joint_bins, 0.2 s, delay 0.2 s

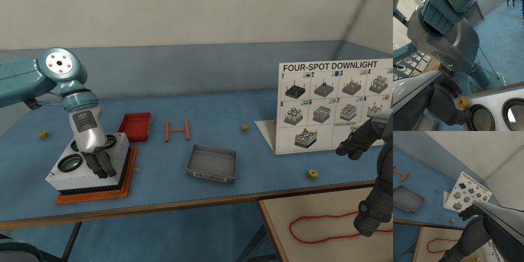R joints 119 28 -62 133 86 -115 99, 399 -93 250, 0 0 -100, 100 0 0, 96, tips 15 -12 123, 21 106 124, 4 106 125. L joints 88 94 -67 122 132 -94 -86, 311 349 119, 0 0 -100, 47 88 0, 42, tips 15 -18 124, 21 -75 125, 4 -75 125. Torso joints 179. Base. Camera 200 39 439, 67 35 -66, 46 -89 0

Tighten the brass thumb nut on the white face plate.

128 128 128 128 128 128 128 255 128 128 128 128 128 128 128 128 128 135 139 122 134 128 143 146 114 128 128 128 128 128 128 128 128 128 127 128 128 128
